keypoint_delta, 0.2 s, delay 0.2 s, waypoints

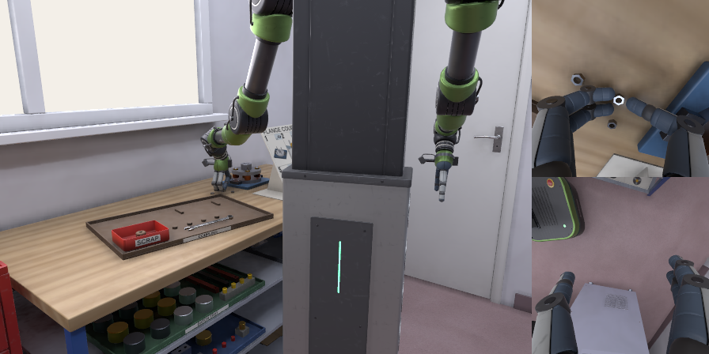R 628 392 1397, 0 100 0, 35 0 94, 126, tips 0 -75 146, 12 74 147, -12 74 147. L -180 433 1601, 0 100 0, 33 0 94, 14, tips 0 16 129, 12 -15 130, -12 -15 130. Base. Camera 436, 0 23 97, 100 1 0

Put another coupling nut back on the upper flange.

R500500500500500500500500500 L500500500496500487505500513t500492500i500508500m500508500 B500500500
